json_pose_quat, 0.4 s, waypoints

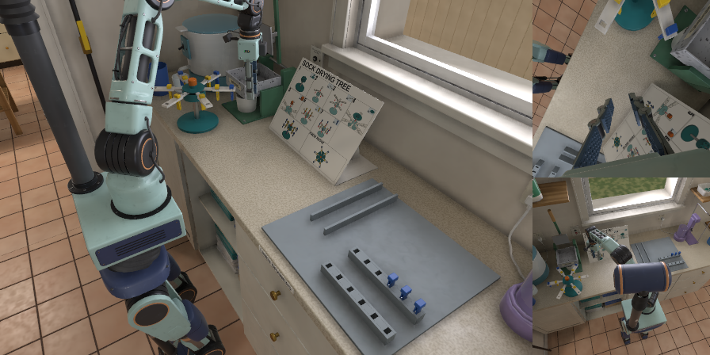R 500 270 226, 0 0 -100, 66 75 0, 36. Base. Camera -50 -762 793, 39 67 -63, 86 -51 0
{"arm": {"position": [0.500, 0.270, 0.226], "rotation": [0.000, -0.353, -0.936, -0.001], "gripper": 0.036}, "base": [0.000, 0.000, 0.000]}

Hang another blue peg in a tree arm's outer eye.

{"arm": {"position": [0.494, 0.110, 0.214], "rotation": [0.001, -0.467, -0.884, 0.002]}}
